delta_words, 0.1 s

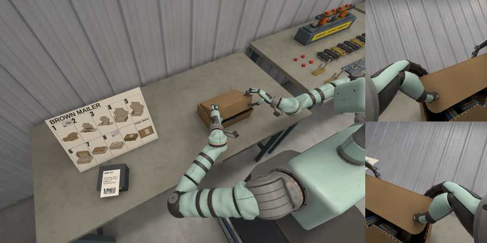R 333 749 643, -76 63 17, -36 -62 70, 45, tips 14 10 105, 18 68 105, 3 68 105. L 168 748 558, 31 63 71, 36 62 -70, 45, tips 13 -10 104, 18 -67 106, 3 -68 106. Base. Camera 896, -1 83 56, 100 2 0

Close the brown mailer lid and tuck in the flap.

R right 1 down 4 tipaway 1 tipleft 1 close 2t498502500i500500500m501499500 L right 1 down 4 near 1 tipaway 2 tipleft 1 close 1t500499501m500501499 B500500500
